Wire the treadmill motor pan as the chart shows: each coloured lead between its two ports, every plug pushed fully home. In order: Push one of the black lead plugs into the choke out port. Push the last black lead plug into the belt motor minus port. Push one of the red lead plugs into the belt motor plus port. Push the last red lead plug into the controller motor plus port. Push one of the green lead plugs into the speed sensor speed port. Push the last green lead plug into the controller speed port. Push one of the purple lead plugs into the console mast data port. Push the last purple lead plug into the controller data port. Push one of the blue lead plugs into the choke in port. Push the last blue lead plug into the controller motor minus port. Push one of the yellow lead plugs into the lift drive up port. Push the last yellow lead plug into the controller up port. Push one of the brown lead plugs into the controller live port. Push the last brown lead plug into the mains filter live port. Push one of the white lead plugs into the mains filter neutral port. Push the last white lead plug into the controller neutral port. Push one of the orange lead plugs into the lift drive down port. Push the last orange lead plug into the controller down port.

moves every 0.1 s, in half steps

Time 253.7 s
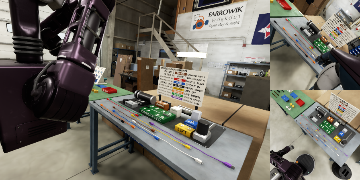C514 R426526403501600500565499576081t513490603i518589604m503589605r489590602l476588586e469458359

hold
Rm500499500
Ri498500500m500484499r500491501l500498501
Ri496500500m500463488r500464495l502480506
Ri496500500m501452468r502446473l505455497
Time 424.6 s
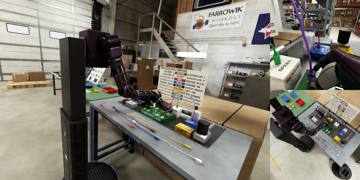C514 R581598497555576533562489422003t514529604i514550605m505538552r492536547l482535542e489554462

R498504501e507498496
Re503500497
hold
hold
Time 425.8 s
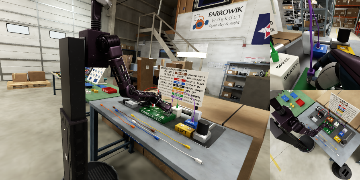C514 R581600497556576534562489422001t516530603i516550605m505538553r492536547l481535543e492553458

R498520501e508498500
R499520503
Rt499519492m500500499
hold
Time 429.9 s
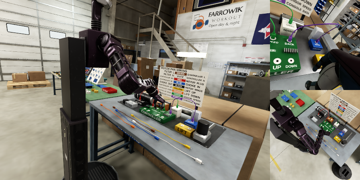C514 R548581462501600509600499500015t513520604i512559605m505536562r492534555l482533550e496527397

R475506466473476500500
R479508465472476498500
R479508465474476498500
R478510463474476496500
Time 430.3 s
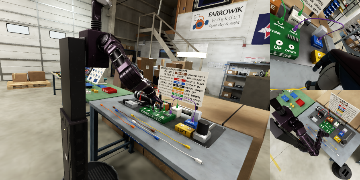C514 R544582454503599490599499517015t513520604i512559605m505536562r492534555l482533550e498520393

R480510462473476494500
R480512462471478494500
R480512462472478492500
R480516462472478490500e503478491
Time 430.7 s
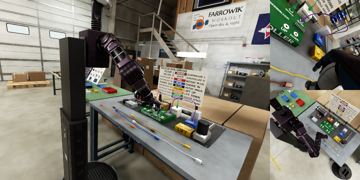C514 R540585445511595472594499533015t513520604i512559605m505536562r492534555l482533550e498515390

R482516464472476490500e501482491
R482518464472478490500e496490493
R483516466473478487500
R485514467472478486500
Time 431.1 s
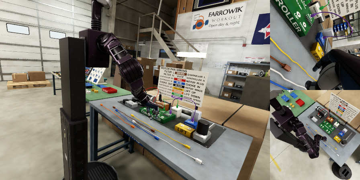C514 R537588437524587457588499548015t513520604i512559605m505536562r492534555l482533550e497512388

R488514468474478483500
R489514472474478483500
R489512478474478483500
R490512482475478481500
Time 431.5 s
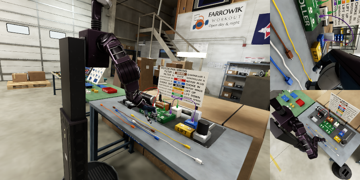C514 R536590431541574447579500561015t513520604i512559605m505536562r492534555l482533550e494514387

R491510484475478481500e467522496
R492508488480482483500e467520496
Re480510498
hold
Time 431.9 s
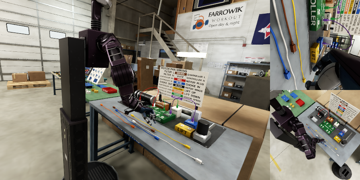C514 R535591428553564444572500569015t513520604i512559605m505536562r492534555l482533550e488517387

hold
hold
hold
R509524495
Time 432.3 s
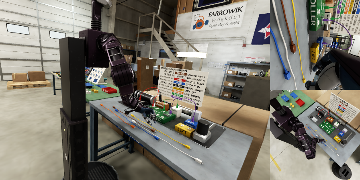C514 R535591428553564444573499569015t513520604i512559605m505536562r492534555l482533550e488517387

R519550488t500505500i501494499m500500499r500500499
R526568482t499502500i500498500m500501500r499500500
R525570480501502502500t500507499i501492499m500500499r500500499
R520562483t500499500i500501500m500500501r500500501
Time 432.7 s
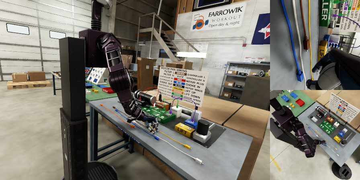C514 R540605424552564444573500568008t513525604i513554605m505537562r492533555l482533550e486524390

R513546488t501507498i501493498m500500499r500500499
R506532494t500497501i500503501m500500501r500500501
R503522497
R504510499
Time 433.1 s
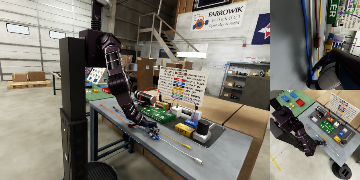C514 R542611422552564444573500568010t513523604i513555605m505537562r492533556l482533550e484529393

Ri499502500
R500502500
Ri499502500
hold
Ri500502500
Rt500505500i500497500
